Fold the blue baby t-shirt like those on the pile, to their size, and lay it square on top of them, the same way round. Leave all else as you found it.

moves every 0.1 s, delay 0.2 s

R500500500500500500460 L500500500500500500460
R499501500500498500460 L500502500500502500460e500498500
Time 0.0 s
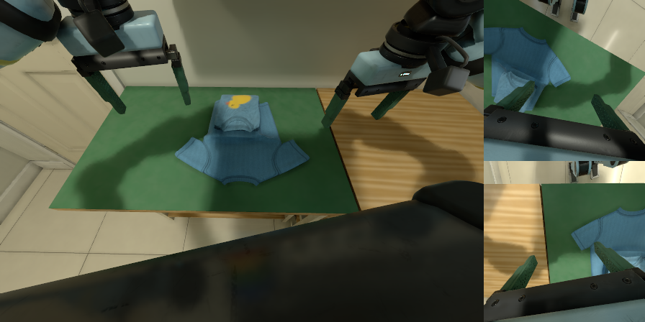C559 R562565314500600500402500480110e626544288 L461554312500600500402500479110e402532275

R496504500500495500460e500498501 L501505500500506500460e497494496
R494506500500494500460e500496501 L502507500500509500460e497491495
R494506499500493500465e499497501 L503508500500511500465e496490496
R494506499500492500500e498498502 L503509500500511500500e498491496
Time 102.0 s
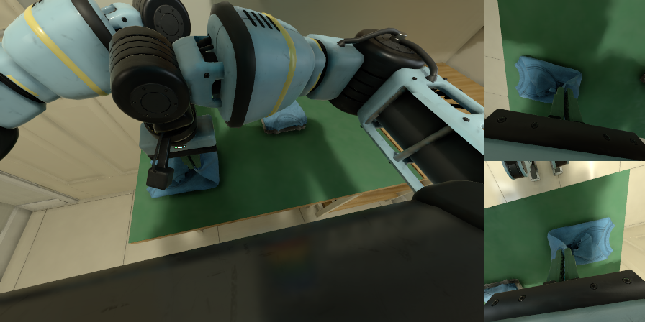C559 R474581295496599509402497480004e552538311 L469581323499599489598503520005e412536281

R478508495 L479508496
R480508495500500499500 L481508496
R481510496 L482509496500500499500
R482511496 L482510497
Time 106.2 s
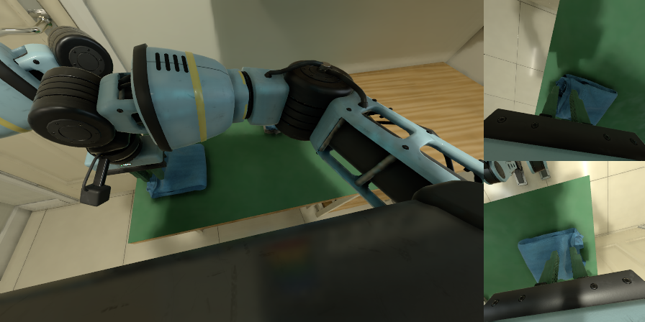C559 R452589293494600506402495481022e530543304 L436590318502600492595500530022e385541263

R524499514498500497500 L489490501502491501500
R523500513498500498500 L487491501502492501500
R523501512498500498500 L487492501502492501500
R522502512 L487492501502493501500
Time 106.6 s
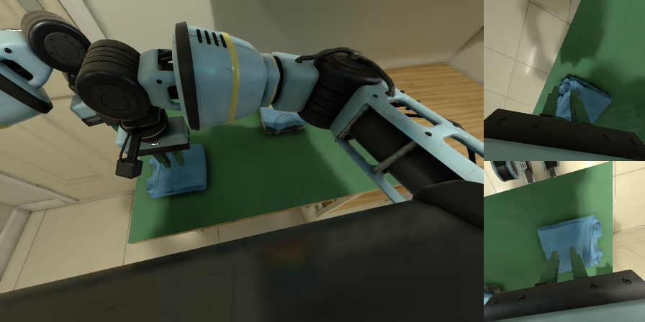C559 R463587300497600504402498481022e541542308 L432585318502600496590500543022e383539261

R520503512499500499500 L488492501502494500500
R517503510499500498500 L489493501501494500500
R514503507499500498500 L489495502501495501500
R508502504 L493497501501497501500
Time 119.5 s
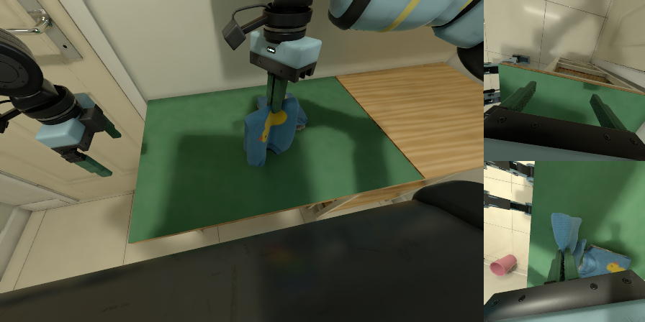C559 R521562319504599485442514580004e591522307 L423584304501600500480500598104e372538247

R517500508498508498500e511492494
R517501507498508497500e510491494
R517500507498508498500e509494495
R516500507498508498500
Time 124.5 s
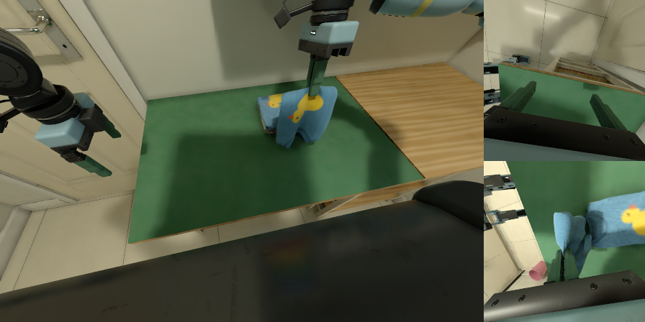C559 R544563333506596471481529594004e601518302 L423584304501600500480500598104e372538247

R500500501500500500500
hold
hold
hold
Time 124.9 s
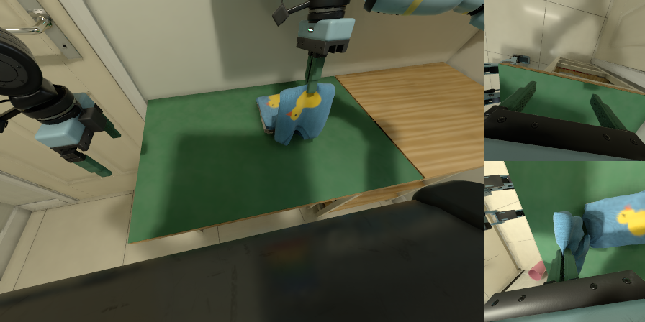C559 R543563336506595471481530594004e599518303 L423584304501600500480500598104e372538247

hold
hold
hold
hold
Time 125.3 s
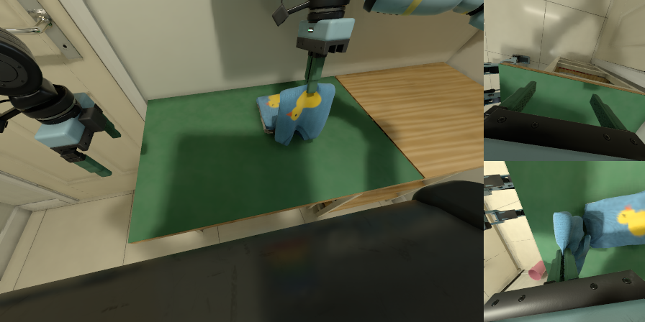C559 R543563336506595471481530593004e599518303 L423584304501600500480500598104e372538247

hold
hold
hold
hold
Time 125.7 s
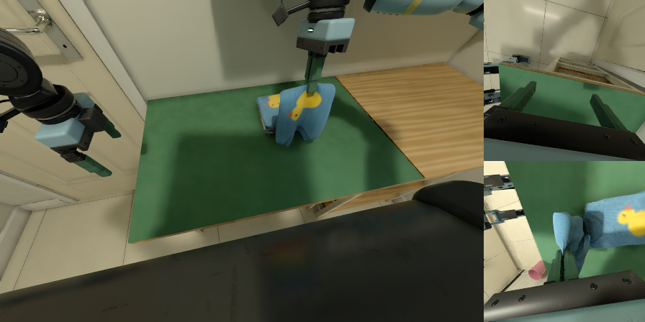C559 R543563336506595471481530593004e599518303 L423584304501600500480500598104e372538247

hold
hold
hold
hold
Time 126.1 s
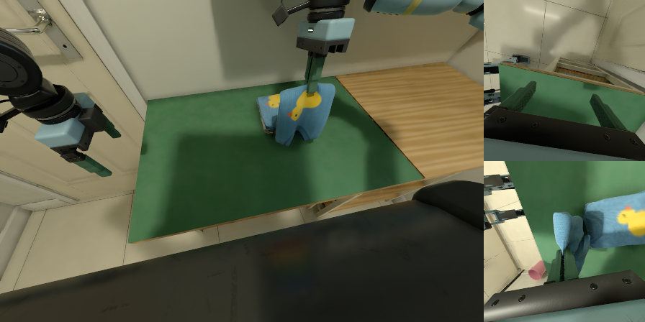C559 R543563336506595471481530593004e599518303 L423584304501600500480500598104e372538247

hold
hold
hold
hold
hold
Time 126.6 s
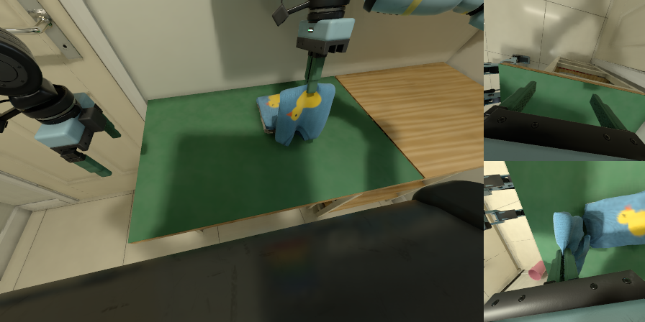C559 R543563336506595471481530593004e599518303 L423584304501600500480500598104e372538247

R499501501502501500500
R499501501503501501500
R500502501504500501500
R500502501505500501500
R500502502505500501500
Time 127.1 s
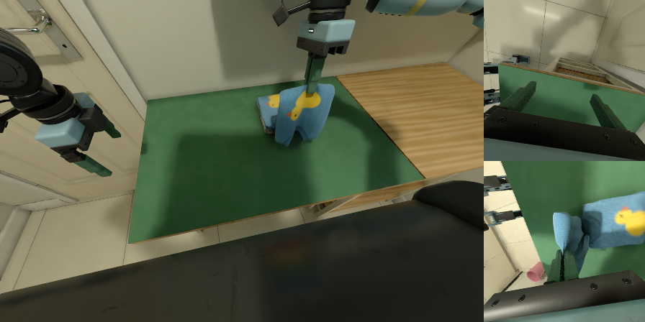C559 R543563336505596474481527595004e600518302 L423584304501600500480500598104e372538247

R500502502505501501500
R500503502506501501500
R499503503506500501500
R499502504506500502500
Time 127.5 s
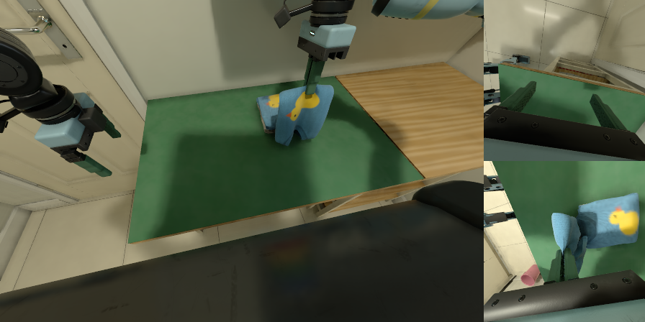C559 R543565337503598481481519596004e603518301 L423584304501600500480500598104e372538247

R499502504507500502500
R499502505507500502500
R498502506507500501500
R498502508507501501500
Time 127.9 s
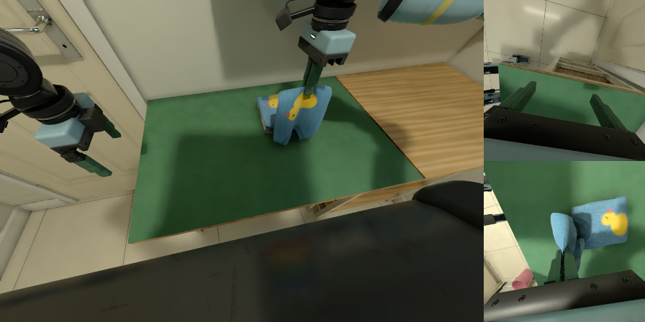C559 R543566338501600491481509598004e605518300 L423584304501600500480500598104e372538247

R498501510507501502500
R498502511508500502500
R498502511508500501500
R498503510507500501500
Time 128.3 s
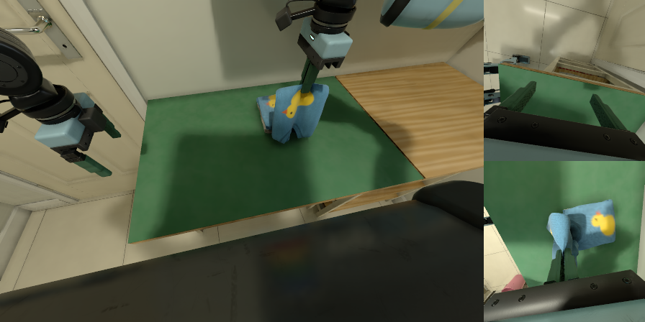C559 R542566342499600502481498598004e607519299 L423584304501600500480500598104e372538247

R498503511507500502500
R499504512508500502500
R498504512508500502500e503499498
R497505512507500501500
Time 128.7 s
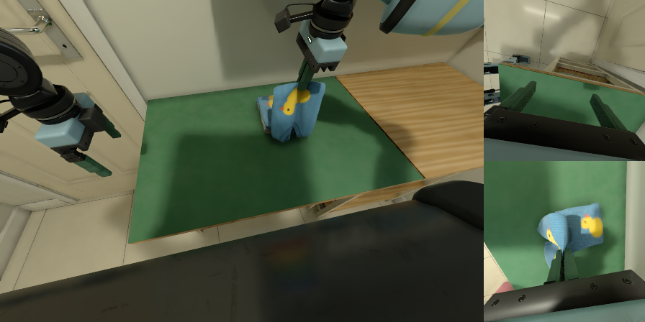C559 R541568347497599513481486597004e608520299 L423584304501600500480500598104e372538247

R497504514507500501500
R498506514506500501500
R499506513505500501500
R497507513504500501500
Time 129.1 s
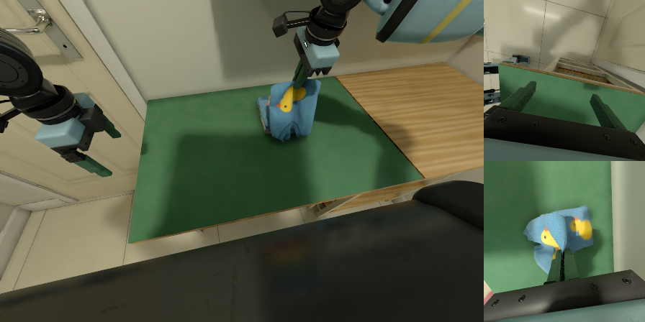C559 R540570353495597523481476595004e608520299 L423584304501600500480500598104e372538247

R496507513504500501500
R497508512504500501500
R497508512504500501500
R497508512503500501500
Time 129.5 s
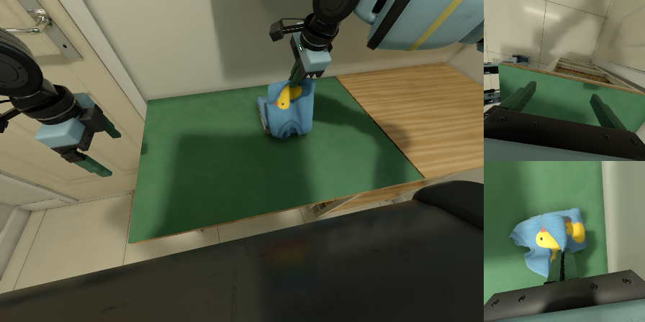C559 R539573359494595529482470594004e607522300 L423584304501600500480500598104e372538247

R498507510502500501500
R499504506502500500500
hold
hold
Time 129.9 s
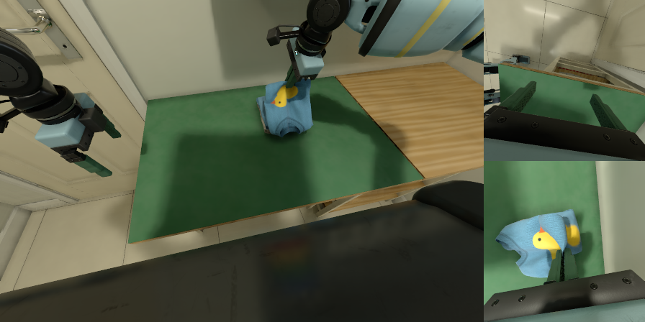C559 R538577363493594533482467593004e606525301 L423584304501600500480500598104e372538247

hold
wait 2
R499502504499500500500
R498506507498500500500
R497508508498500500500
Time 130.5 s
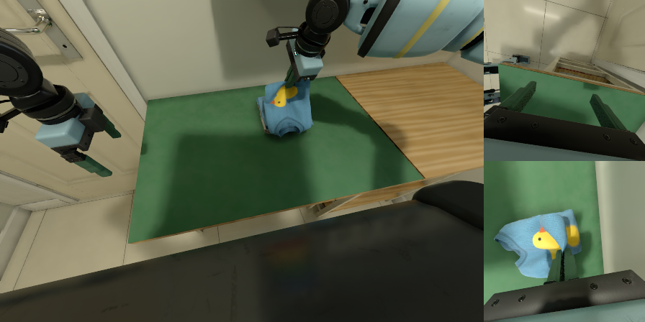C559 R538577363493594533482466592004e605525302 L423584304501600500480500598104e372538247

R498508509498500500500
R498508510498500500500e489499505
R497509510498500499500e489501505
R497508509498500499500e488504506
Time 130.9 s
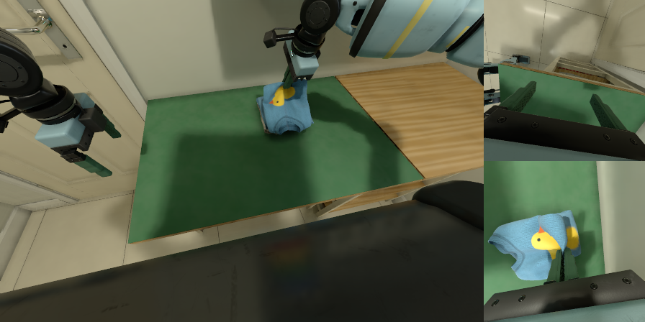C559 R537580367493595530482469593004e602526304 L423584304501600500480500598104e372538247

R497509508497500499500
R499510507496500499500
R499509507496500499500
R499509507495500499500
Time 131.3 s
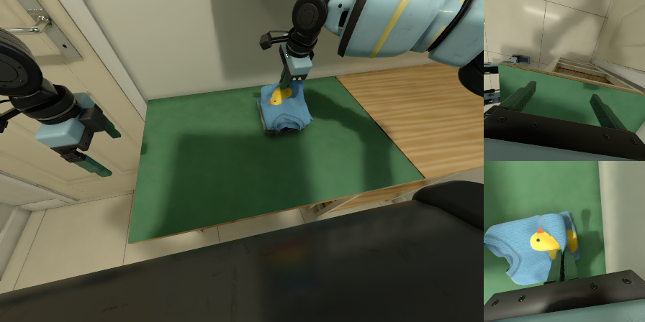C559 R536584371494597526481474595004e597527306 L423584304501600500480500598104e372538247

R498509506495500499500
R498508505495500499500
R499507504495500499500
R500506503496500499500
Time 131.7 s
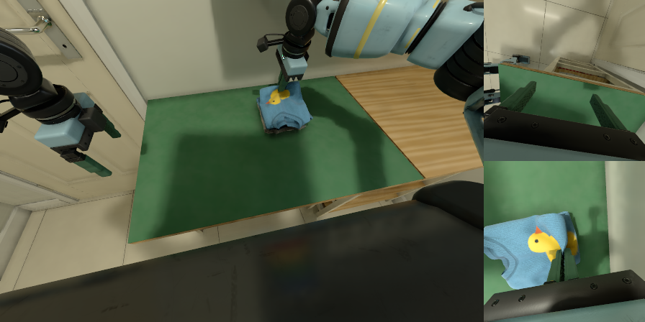C559 R535588374496598518481481596004e591530308 L423584304501600500480500598104e372538247

R500505503496500499500
R499505502496500499500
R500504501497500499500
hold
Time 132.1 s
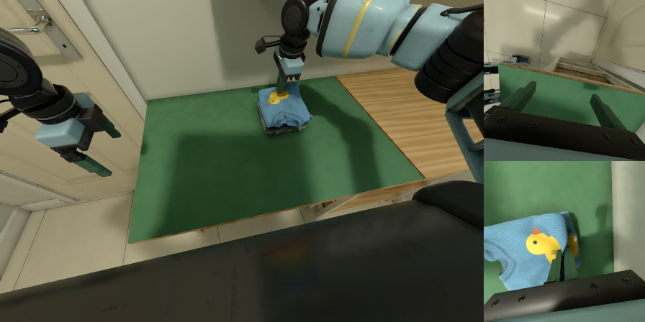C559 R535590375497599511481489597004e586532310 L423584304501600500480500598104e372538247

R500501500
hold
hold
R501500501498500500500
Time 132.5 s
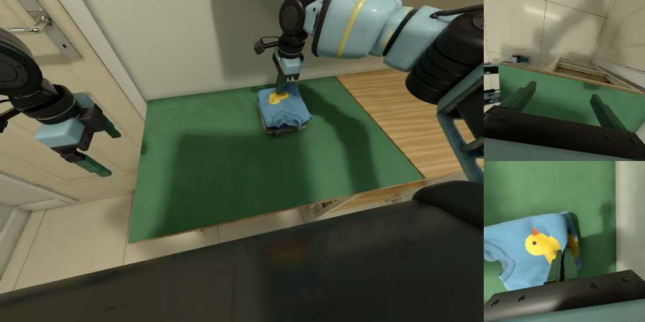C559 R535592375498600509481491598004e584532310 L423584304501600500480500598104e372538247

R501500502497500500500
R501500503497501499500
R500500503496500499500
R500501504496500499500
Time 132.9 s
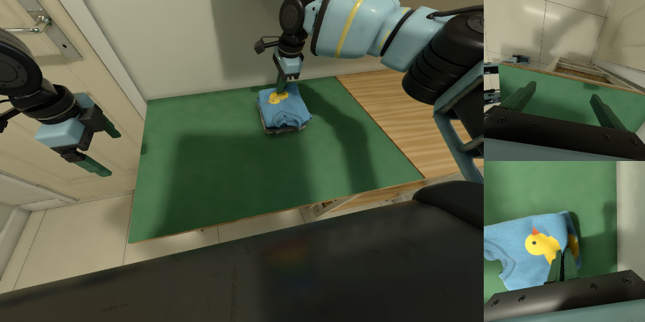C559 R535592376498600506481494598004e582533311 L423584304501600500480500598104e372538247

R500501504496500499500
R500501504496500499500
R500501504496500499500
R500501502497500499500
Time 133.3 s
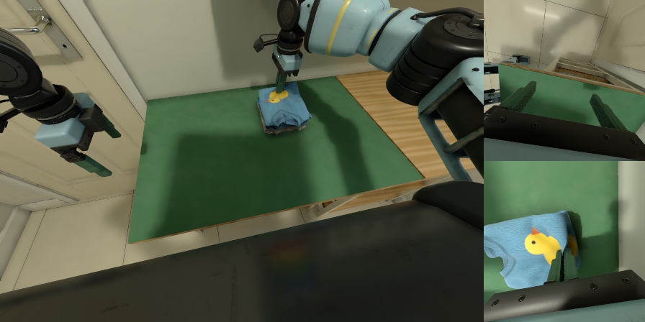C559 R535592377499600500481500598004e576534312 L423584304501600500480500598104e372538247

R500501502497500499500
hold
hold
hold
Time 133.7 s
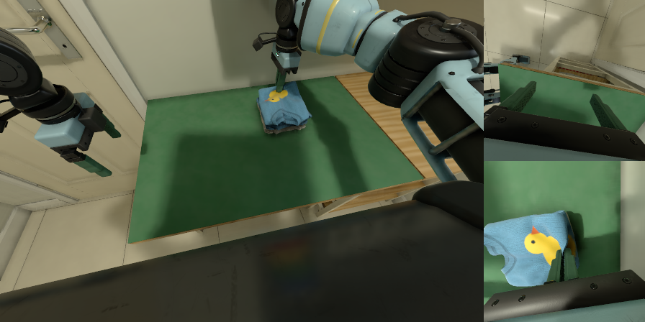C559 R535592379501600495481505598004e568535312 L423584304501600500480500598104e372538247

hold
hold
hold
R500500502500500500523
R500500504
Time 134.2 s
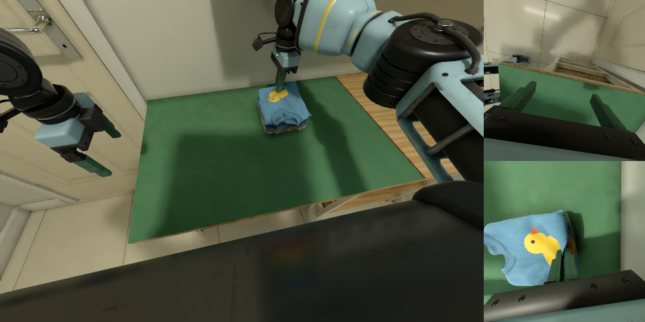C559 R535592379501600494481506598004e568535312 L423584304501600500480500598104e372538247

R498500504
R497500504
hold
hold
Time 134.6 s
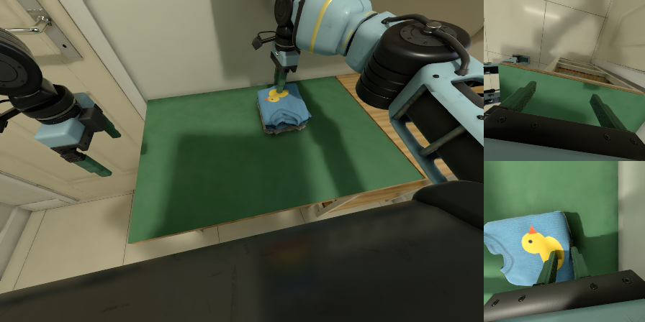C559 R535592380501600494481506598027e564536312 L423584304501600500480500598104e372538247

hold
hold
hold
R500496501503500501500
R500492501506500501500
